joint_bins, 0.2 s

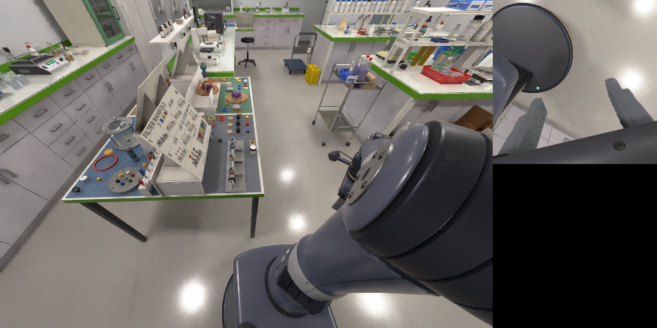R joints 45 3 112 0 65 -93, 259 -197 258, 0 0 -100, 75 -66 0, 68. Torso joints 528. Base. Head -6 49. Camera 17 146 751, 65 -7 -75, -11 -99 0

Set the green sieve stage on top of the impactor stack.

128 128 128 128 128 128 158 128 129 106 141 128 128
